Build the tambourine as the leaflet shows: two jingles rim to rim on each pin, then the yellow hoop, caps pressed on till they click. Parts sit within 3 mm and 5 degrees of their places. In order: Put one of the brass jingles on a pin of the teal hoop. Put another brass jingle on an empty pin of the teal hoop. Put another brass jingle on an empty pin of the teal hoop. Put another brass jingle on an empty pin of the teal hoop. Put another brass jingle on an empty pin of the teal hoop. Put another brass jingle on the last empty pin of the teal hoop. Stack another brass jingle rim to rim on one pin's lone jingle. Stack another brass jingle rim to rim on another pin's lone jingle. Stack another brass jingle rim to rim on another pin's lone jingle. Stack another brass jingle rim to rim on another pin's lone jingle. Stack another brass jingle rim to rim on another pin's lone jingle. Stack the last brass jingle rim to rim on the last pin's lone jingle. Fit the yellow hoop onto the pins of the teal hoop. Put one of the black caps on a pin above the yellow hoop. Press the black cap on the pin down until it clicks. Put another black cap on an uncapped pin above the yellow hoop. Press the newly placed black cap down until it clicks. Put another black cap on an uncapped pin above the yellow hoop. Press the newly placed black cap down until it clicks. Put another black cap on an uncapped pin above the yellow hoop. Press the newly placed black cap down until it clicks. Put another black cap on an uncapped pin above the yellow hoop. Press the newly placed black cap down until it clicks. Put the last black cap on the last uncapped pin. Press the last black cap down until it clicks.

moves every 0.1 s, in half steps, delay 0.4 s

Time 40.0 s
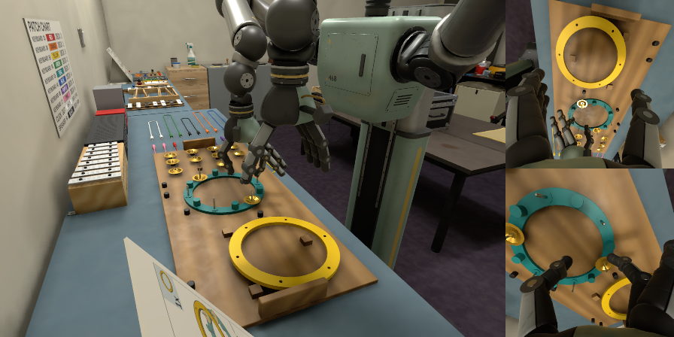C526 R496585422503600499598497479053t500464645i523602629m500534646r477602629e488483491 L516556366500600500410500457126t500576645i523426647m500426647r477426647e588470353

R472500573500488500500e487488558
R472498573502488501500
R473498571500486500500
R472500573500486500500
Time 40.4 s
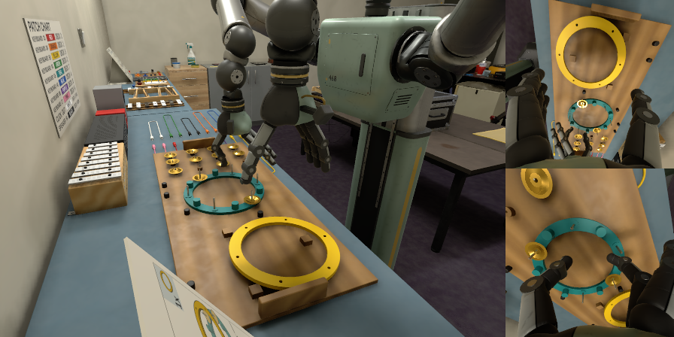C526 R490585436503600499599497489053t500464645i523602629m500534646r477602629e483481503 L516556366500600500410500457126t500576645i523426647m500426647r477426647e588470353

R471498571500488500500
R471498571500488500500
R472500573502486501500
R473500571502486501500
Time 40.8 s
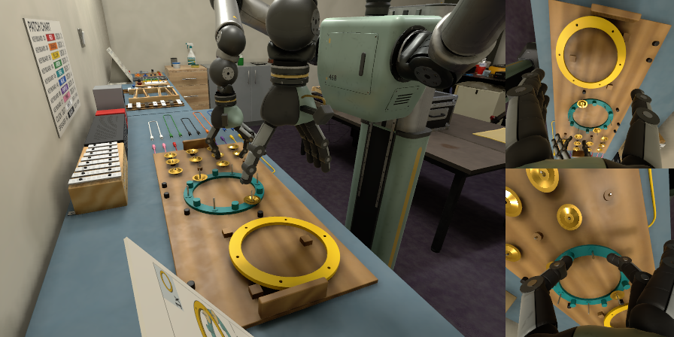C526 R484585452503600499600497499053t500464645i523602629m500534646r477602629e481479517 L516557366500600500410500457126t500576645i523426647m500426647r477426647e588470353

R474498566500488500500e500512562
R475496565500490500500e500516562
R476496568500490500500
R475496565502490501500
